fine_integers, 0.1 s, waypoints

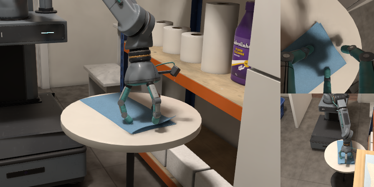R 732 270 487, 28 3 -96, 57 -81 14, 74, tips 0 -45 147, 39 23 147, -38 22 146. Camera 1645 -152 896, -87 38 -32, 39 92 3
73205,26956,48710,29053,9406,4220,7369,0,-4503,14658,3892,2266,14669,-3839,2244,14597

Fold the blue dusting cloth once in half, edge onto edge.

75214,27063,48515,28914,9373,4654,7418,0,-4526,14669,3915,2290,14672,-3899,2273,14665
